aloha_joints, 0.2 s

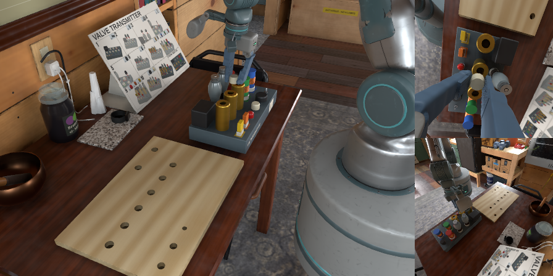R joints 18 27 114 4 35 60, 515 -148 187, 8 2 -100, 99 15 8, 26. Torso joints 184. Camera -32 693 696, 48 -64 -59, -80 -60 0
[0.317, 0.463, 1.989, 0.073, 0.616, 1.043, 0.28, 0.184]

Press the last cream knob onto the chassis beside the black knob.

[0.444, 0.489, 1.915, 0.068, 0.668, 0.902, 0.00, 0.184]
